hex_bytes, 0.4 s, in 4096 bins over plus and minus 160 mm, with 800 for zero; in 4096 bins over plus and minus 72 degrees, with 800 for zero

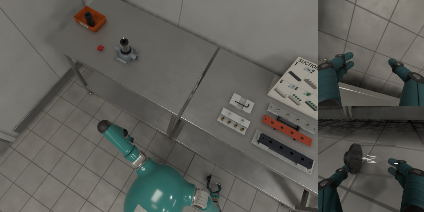R 622 2035 16, 15 43 89, 99 1 -16, 87, tips 0 -57 145, 12 47 146, -12 48 146. L -229 1785 394, -1 100 -1, -98 -1 20, 81, tips 0 50 145, 12 -49 147, -12 -48 146. Base. Camera 2088, 4 92 38, 100 -4 0

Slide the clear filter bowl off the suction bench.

7F17FE7F78008008006CB80080C80C8007F08028007F67FD80080080080080080059F800800800800800800800800800800800800
